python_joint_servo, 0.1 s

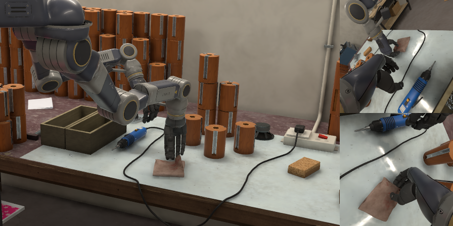R joints -38 54 10 31 -2 -77 -37, 505 104 33, -17 -44 -88, 31 83 -47, 26, tips 15 26 124, 21 67 125, 4 67 125, -13 68 121, -27 70 110. L joints 64 46 -63 77 77 -89 -73, 470 294 112, 0 0 -100, -29 96 0, 40, tips 15 -19 125, 21 -74 126, 4 -74 125, -12 -75 122, -28 -77 109. Torso joints 531. Camera -196 -1437 718, 39 87 -30, 92 -40 4
right.servo_j([-0.656, 0.943, 0.167, 0.541, -0.036, -1.349, -0.651])
right.gripper.move(0.026)
right.move_thumb(0.015, 0.026, 0.124)
right.move_index(0.021, 0.067, 0.125)
right.move_middle(0.004, 0.067, 0.125)
right.move_ring(-0.013, 0.068, 0.121)
right.move_little(-0.027, 0.070, 0.110)
left.servo_j([1.118, 0.809, -1.104, 1.344, 1.336, -1.553, -1.273])
left.gripper.move(0.040)
left.move_thumb(0.015, -0.019, 0.125)
left.move_index(0.021, -0.074, 0.126)
left.move_middle(0.004, -0.074, 0.125)
left.move_ring(-0.012, -0.075, 0.122)
left.move_little(-0.028, -0.077, 0.109)
torso.move(0.531)

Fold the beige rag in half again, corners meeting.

right.servo_j([-0.656, 0.950, 0.166, 0.533, -0.036, -1.347, -0.651])
right.gripper.move(0.027)
right.move_thumb(0.015, 0.025, 0.124)
left.move_middle(0.004, -0.075, 0.126)
left.move_little(-0.027, -0.077, 0.109)
